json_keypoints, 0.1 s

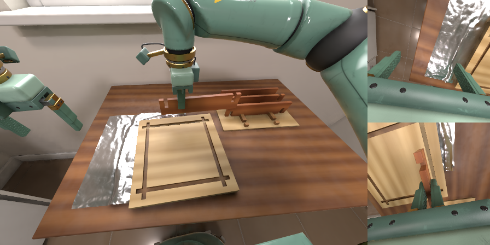R 529 -54 127, -2 0 -100, 100 -5 -2, 10. L 474 270 146, 0 0 -100, -4 -100 0, 110. Base. Head -10 50. Camera 245 -13 377, 63 -11 -77, -17 -99 0
{"right": {"points": [530.6, -53.9, 247.0, 513.7, -53.6, 127.2, 543.4, -55.1, 126.7]}, "left": {"points": [473.8, 269.9, 266.2, 471.6, 204.8, 146.2, 476.2, 334.7, 146.1]}, "base": [0.0, 0.0, 0.000], "head": [-0.173, 0.873]}

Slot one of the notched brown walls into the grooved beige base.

{"right": {"points": [535.2, -6.6, 242.3, 523.5, -5.9, 122.5, 543.5, -6.7, 122.2]}, "left": {"points": [473.8, 270.0, 266.1, 471.6, 204.7, 146.3, 476.1, 334.6, 146.0]}, "base": [0.1, 0.0, 0.000], "head": [-0.170, 0.873]}
